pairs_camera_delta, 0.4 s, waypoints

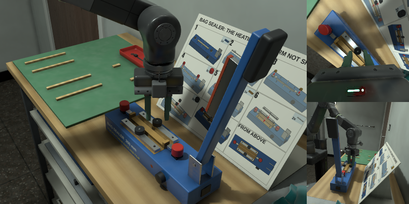R 11 31 808, -1 84 55, 100 -1 4, 34. Base. Camera 571, 1 -83 -55

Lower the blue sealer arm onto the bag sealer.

position x=+7 y=-60 z=-53 rotation rx=-4.4 ry=-7.8 rz=-6.3 grip=+40 | base forward=+0 left=+0 turn_left=+0.0
